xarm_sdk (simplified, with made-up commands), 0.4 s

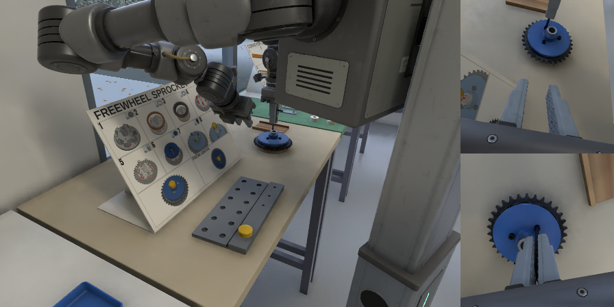R 434 -153 974, -1 0 -100, 26 -96 0, 5. L 373 38 1030, 24 -66 -71, -94 -34 0, 24. Base. Camera -264 600 1358, 70 -56 -45, -63 -78 0
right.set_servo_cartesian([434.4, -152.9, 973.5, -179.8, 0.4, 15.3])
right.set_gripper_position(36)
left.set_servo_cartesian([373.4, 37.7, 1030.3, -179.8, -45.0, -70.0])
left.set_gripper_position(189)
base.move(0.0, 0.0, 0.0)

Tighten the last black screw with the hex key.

right.set_servo_cartesian([434.0, -153.6, 979.5, -179.8, 0.4, 29.0])
right.set_gripper_position(2)
left.set_servo_cartesian([373.8, 37.8, 1030.2, -179.8, -45.0, -70.0])
